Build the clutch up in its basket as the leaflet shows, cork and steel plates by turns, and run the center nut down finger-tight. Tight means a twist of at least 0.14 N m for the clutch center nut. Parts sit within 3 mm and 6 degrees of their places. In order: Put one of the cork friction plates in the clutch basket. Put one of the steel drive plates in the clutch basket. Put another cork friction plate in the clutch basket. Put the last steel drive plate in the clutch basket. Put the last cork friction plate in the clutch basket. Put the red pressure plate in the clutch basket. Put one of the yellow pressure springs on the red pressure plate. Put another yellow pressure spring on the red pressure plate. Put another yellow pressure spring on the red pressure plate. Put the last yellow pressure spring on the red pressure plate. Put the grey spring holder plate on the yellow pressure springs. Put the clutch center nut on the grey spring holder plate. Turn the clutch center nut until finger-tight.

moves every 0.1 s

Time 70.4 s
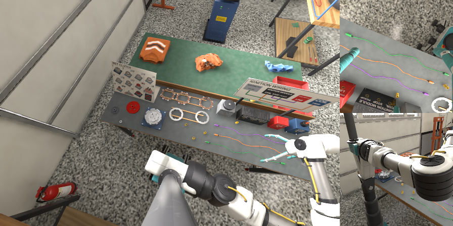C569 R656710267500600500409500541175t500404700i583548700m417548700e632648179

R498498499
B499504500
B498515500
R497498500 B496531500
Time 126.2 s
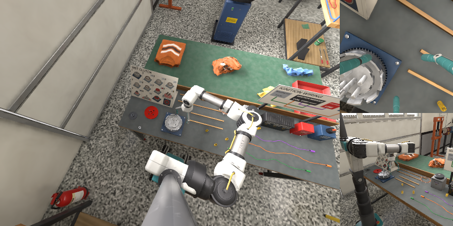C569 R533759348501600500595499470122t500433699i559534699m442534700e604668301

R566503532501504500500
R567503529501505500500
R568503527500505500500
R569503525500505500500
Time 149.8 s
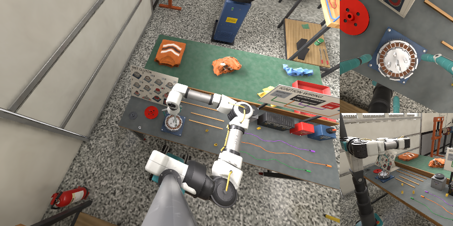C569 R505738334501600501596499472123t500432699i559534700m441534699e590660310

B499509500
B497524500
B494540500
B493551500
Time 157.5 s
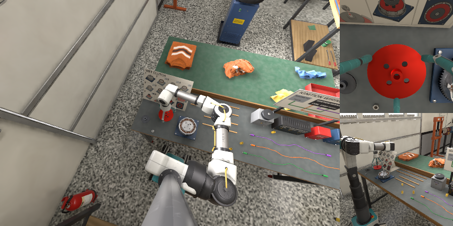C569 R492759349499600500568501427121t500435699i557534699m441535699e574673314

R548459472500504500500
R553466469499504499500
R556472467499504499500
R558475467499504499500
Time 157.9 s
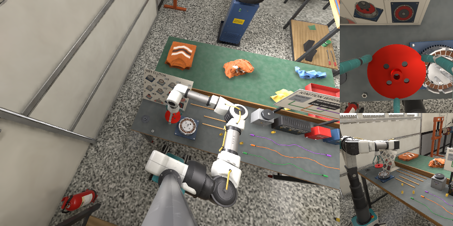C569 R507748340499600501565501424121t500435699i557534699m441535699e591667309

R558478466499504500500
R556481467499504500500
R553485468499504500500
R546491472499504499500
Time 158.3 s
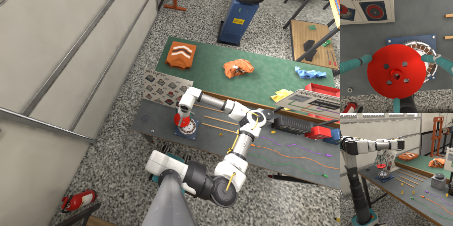C569 R524742331499600501562501421121t500435699i557534699m441535699e608663298

R539497477499504499500
R527503484
R516507490i466481498m536478498
R507506495
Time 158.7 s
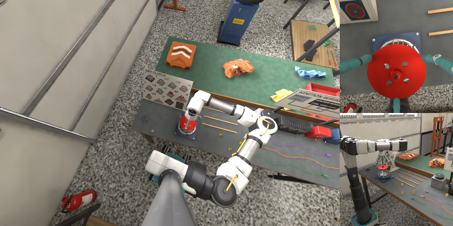C569 R534743325499600500559501419121t500435699i557534699m441535699e616663291

hold
hold
R499500499
hold
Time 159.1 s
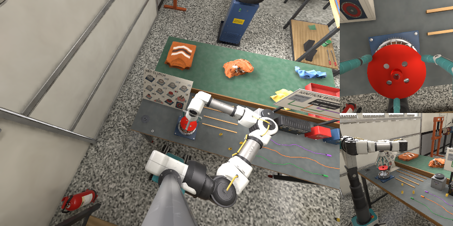C569 R535744324499600500559500419121t500435699i557534699m441535699e617664290

hold
hold
R498500500
R498501501500499499500
R498503502
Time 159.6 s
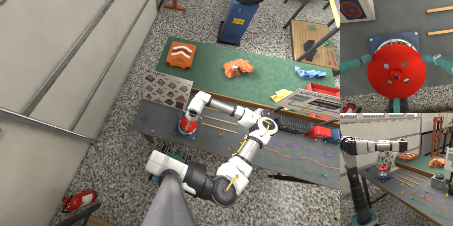C569 R535744325500600500559500419121t500435699i557534699m441535699e616664290

R499505501
R499506500
R499506500
R499506500
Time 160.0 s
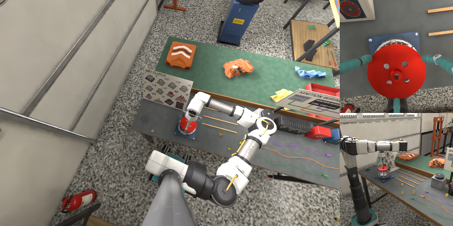C569 R535746325500600500560500420121t500435699i557534699m441535699e616665291

R498506500
R498506500
R498506499
R499506499
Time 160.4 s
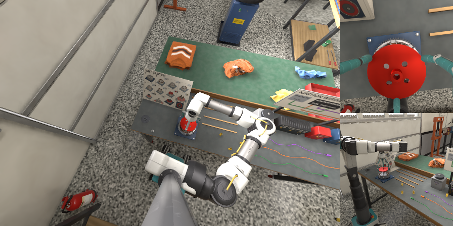C569 R535749325500600500560500420121t500435699i557534699m441535699e616666291

R499506499
R499507499
R499507499
R499507499
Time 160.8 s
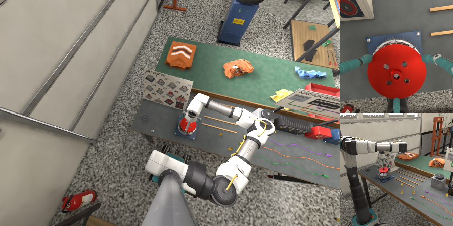C569 R535751325500600500560500420121t500435699i557534699m441535699e616667290

R499506500
R499506500
R499506500
R498506499
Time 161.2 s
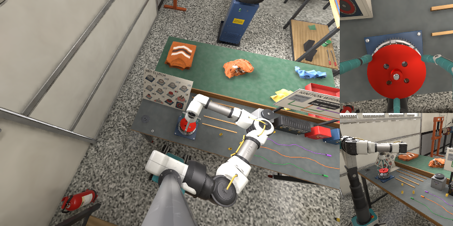C569 R536753325500600500560500420121t500435699i557534699m441535699e616669290

R498506499
R498506499
R499507499
R499507499
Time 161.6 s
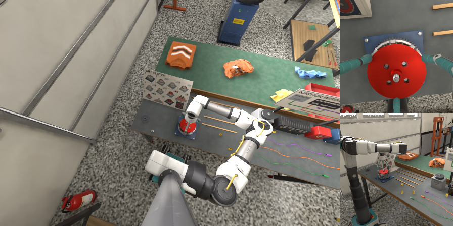C569 R535755325500600500560500420121t500435699i557534699m441535699e615670290

R499507499
R499506500
R499506500
R499506500
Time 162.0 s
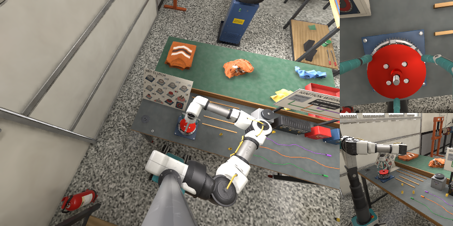C569 R535758325500600500560500420121t500435699i557534699m441535699e615671290

R499506499
R498506499
R498506499
hold
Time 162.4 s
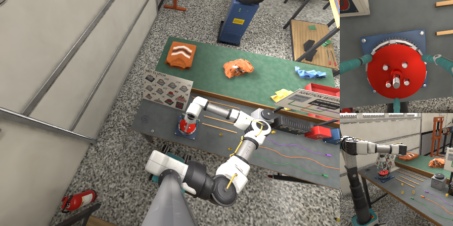C569 R535761325500600500560500420121t500435699i557534699m441535699e615673290

R499502499
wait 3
R499499500t500514500i483490500m518489500
Rt500501500i500500501m500500501
Rt500499500i501501500m499500500
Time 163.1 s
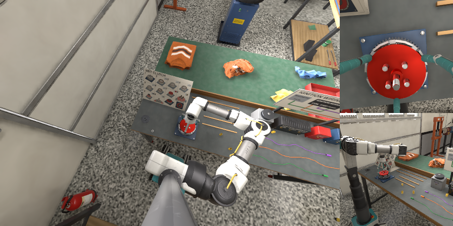C569 R536762325500600500560500420122t500434699i557534700m440536699e615673290

Rt500499500i501501500m499501500
Rt500498500i501501500m499501500
R498499499t500495500i504502500m496502500
Rt500494500i505502500
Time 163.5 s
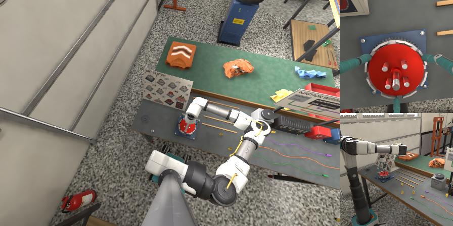C569 R536761325500600500560500420128t500431699i559536700m438537699e615673290

Rm499500500
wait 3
Rm500499500
hold
hold
R502495499t500507500i496497499m505497500
R507491498t500513500i491494499m510494500
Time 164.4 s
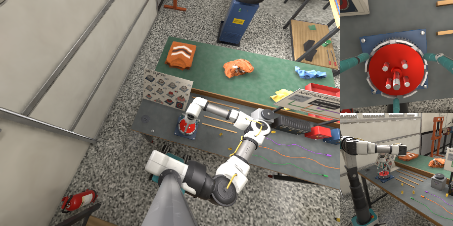C569 R535761325500600500560500420133t500427699i563537700m436537699e615673290

R517489495501503500500t500513500i490494500m511494500
R529489492501507500500t500513500i489493500m511494500
R543493489500512500500t500513500i489493500m511494500
R554496487500516500500t500513500i489494500m511494500e538490454
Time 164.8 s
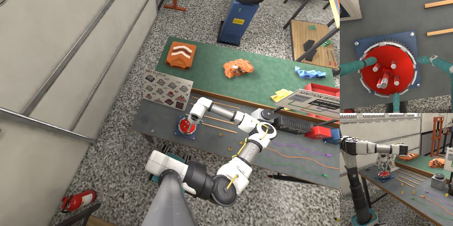C569 R543758323500600501555500417096t500447699i548527699m452528699e621671284

R563499485500519500500t500513500i489494500m511494500
R568502484500520499500t500512500i489494500m510494500
R571503483500521499500t500512500i490494500m510494500
R571505482499521499500t500511500i490494500m510494500
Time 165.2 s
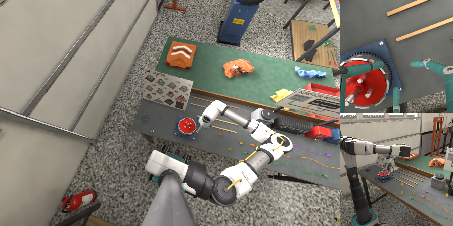C569 R563759319500600501537501407065t500464699i534520699m465520699e632668267

R571505482499521500500t500511500i490494500m510494500
R571505483500521500500t500511500i490494500m510494500
R571505483500521500500t500509500i490494500m510494500e519492438
R569505483500520499500t500504500i496498500m504498500
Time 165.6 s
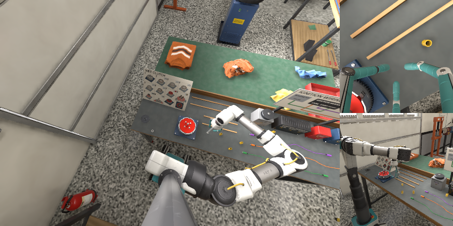C569 R584761314500600500516500401036t500478699i522512699m478513699e640667248

R563504485500517499500t500502500i496498500m504498500
R554503487500514499500t500502500m503498500
R542502490t500509497i488493496m513493496
R530502492500505500500t500500501i499500500m501500500
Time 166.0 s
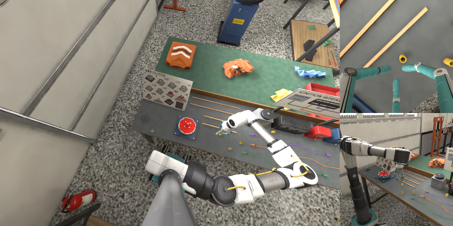C569 R602762310500600500500500400023t500483698i516509698m484509698e642665235

R518501495t500507498i491495497m509495497
Rt500495502i505503503m495503503
Ri504502502m496502502
Rm494503502
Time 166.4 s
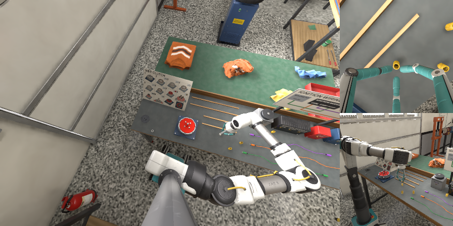C569 R607763309500600500498500400023t500481699i515509699m485509699e642665232

Rt500499500
hold
R499499499
R499503499
R499508499
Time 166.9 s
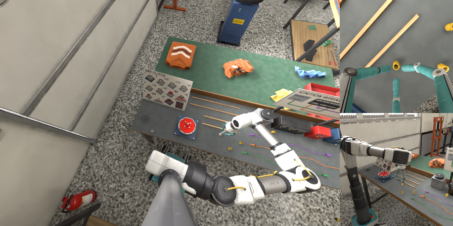C569 R607763309500600500498500400027t500480699i517510700m483510700e643665232

R499515499
R499521499
R499523500
R499522499
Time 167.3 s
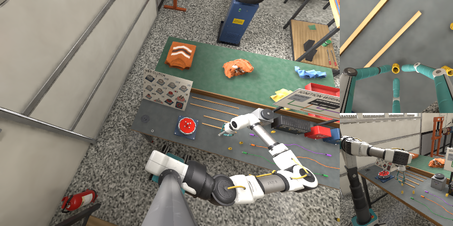C569 R607770309500600500498500400027t500480699i517510700m483510700e642667233

R499517500
R499512499
hold
hold
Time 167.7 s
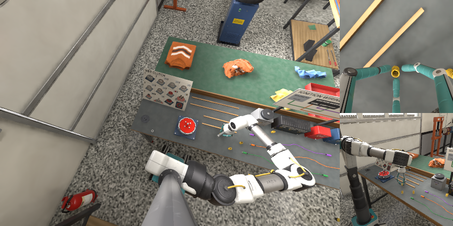C569 R607774309500600500498500400027t500480699i517510700m483510700e642669234

hold
hold
Rt500502500i497498500m502499500
Rt500504500i495497500m504497500
Rt500504500
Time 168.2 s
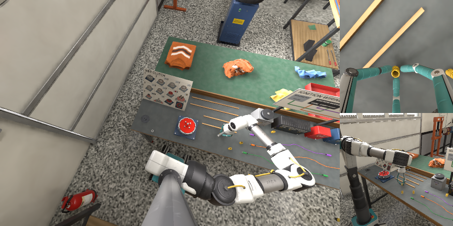C569 R607774309500600500498500400022t500482699i515509700m485509699e642669234

Rt500504500i495497500m504497500
Rt500504500i495497500m505498500
Rt500499500i495497500m501500500
Rt500504498i494496497m506497497
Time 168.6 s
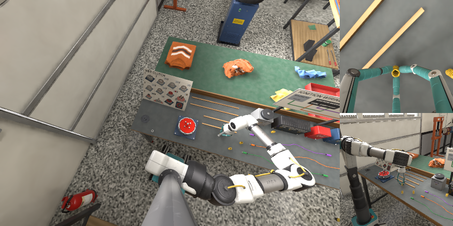C569 R607774309500600500498500400016t500484700i510506700m487507700e642669234

Rt500510496i488493494m512492494
Rt500514496i487492494m514491494
hold
Rt500512496m513491495
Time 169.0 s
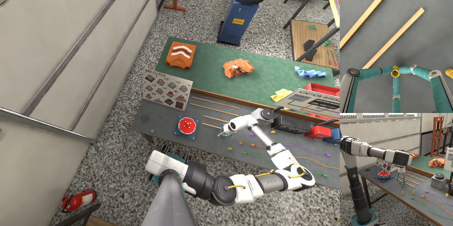C569 R607774309500600500498500400013t500486699i509506699m489507699e642669234

Rt500512496i488491494m513490495
Ri487490494
Rm514489494
Rt500513496
Rt500513495
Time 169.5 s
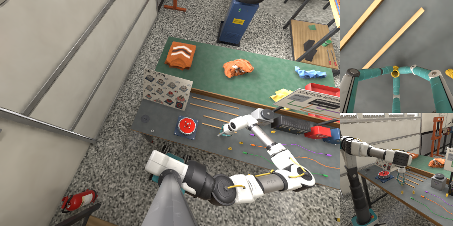C569 R607774309500600500498500400012t500486699i509506699m489507699e642669234

R498495500i486489493m515488493
R498489500
R494480501
R488473501e501489501
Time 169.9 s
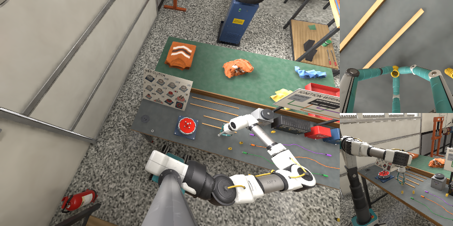C569 R607772309500600500498500400012t500485699i509506699m489506699e642669233

R474470503i487489494
R460470505
R447472508
R439473509
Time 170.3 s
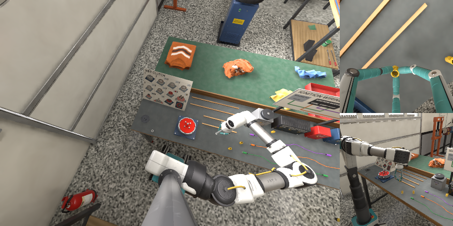C569 R597763311500600500498500400012t500485699i509505699m489506699e642666238

R435473510i488489494m514488494
R433473509
R433473510e486497549
R432474510e483495552
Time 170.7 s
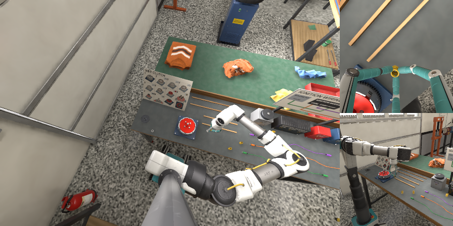C569 R581756313500600500498500400012t500485699i509505699m489506699e639666252

R432474510
R432474509
R433474509
R433474509
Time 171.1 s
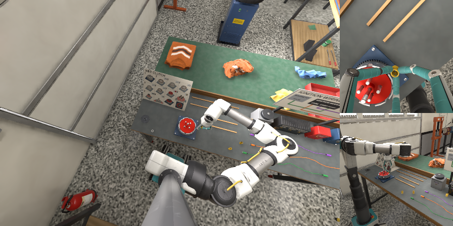C569 R558748317500600500498500400012t500485699i509505699m489506699e631665270

R432474509
R433475510m513488494
R437483509e459495549
R444495508
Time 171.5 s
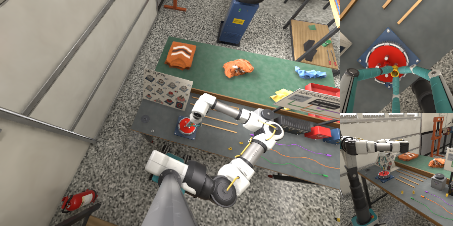C569 R539740320500600500498500400012t500485699i509505699m489505699e620663287

R460511505
R476523502
R489525500i489489495m513488494
R496521499
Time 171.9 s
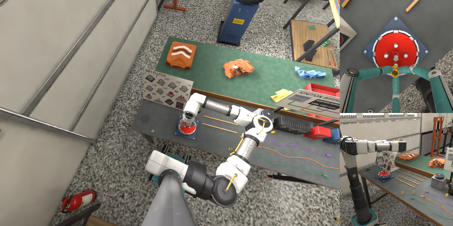C569 R530745321501600500498500400012t500485699i509505699m489505699e613666293

R498513499
hold
hold
hold
